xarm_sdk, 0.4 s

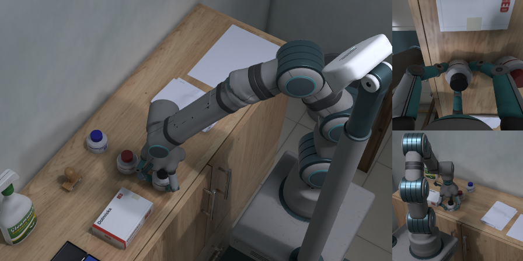R 417 132 828, 0 0 -100, 86 -50 0, 54, tips 0 -34 178, 34 20 178, -32 19 179. Camera -168 1001 2431, 30 -53 -79, -85 -53 4
arm.set_servo_cartesian([417.2, 132.3, 828.1, 180.0, 0.0, 59.8])
arm.set_gripper_position(247)
arm.move_thumb(0.0, -33.9, 178.1)
arm.move_index(33.7, 19.7, 178.5)
arm.move_middle(-31.8, 18.7, 178.5)

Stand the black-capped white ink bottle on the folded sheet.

arm.set_servo_cartesian([419.2, 108.7, 859.6, 180.0, 0.0, 59.8])
arm.set_gripper_position(179)
arm.move_thumb(0.0, -11.0, 167.0)
arm.move_index(2.2, 1.7, 161.9)
arm.move_middle(-0.8, 0.8, 160.9)
